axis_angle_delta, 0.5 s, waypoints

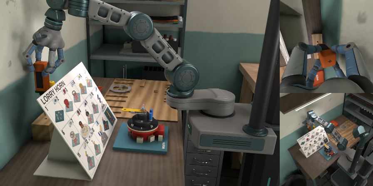R 736 178 277, 33 4 -94, 66 -72 20, 49, tips 0 -34 156, 35 0 157, 0 34 157, -34 0 157. Base. Camera 260 1147 582, 11 -93 -36, -99 -12 2

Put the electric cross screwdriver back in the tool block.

position: 0.2 -0.2 -4.1; rotation: 0.68 0.42 -0.60 0.1; gripper: 3.4; thumb: 0.0 3.0 -1.5; index: -4.6 0.4 -2.9; middle: 0.0 -4.6 -2.9; ring: 4.6 0.0 -2.9
base: 0.0 0.0 0.0
